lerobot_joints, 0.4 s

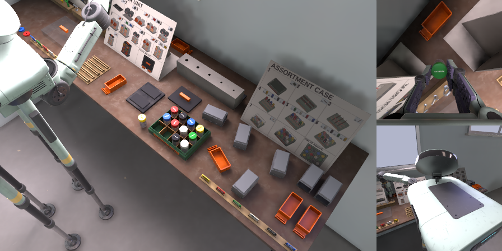R joints -8 109 -96 50 -79 99 101, 797 347 137, 9 -9 -99, -69 -72 0, 33. Torso joints 589. Base. Camera 11 -953 1143, 41 38 -83, 68 -74 0
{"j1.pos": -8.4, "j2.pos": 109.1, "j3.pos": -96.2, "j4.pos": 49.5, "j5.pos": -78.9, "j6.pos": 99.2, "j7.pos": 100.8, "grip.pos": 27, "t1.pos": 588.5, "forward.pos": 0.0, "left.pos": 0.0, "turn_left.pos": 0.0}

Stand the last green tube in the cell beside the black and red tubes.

{"j1.pos": -8.4, "j2.pos": 110.5, "j3.pos": -95.6, "j4.pos": 50.2, "j5.pos": -77.6, "j6.pos": 101.8, "j7.pos": 101.6, "grip.pos": 22, "t1.pos": 588.6, "forward.pos": 0.0, "left.pos": -0.2, "turn_left.pos": 0.0}
